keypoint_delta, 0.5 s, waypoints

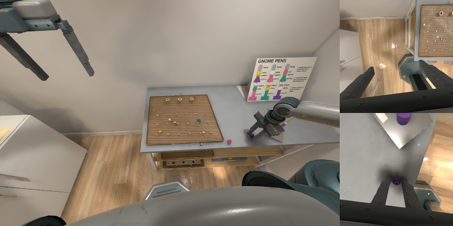R 490 617 312, 0 100 -1, 15 -1 -99, 33. L -327 205 322, 0 100 0, 98 0 18, 128. Base. Camera 1454, 0 79 62, 100 0 0

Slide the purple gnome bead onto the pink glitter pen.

R501500499501500487497501517 L500500500500500500500500500 B500500500
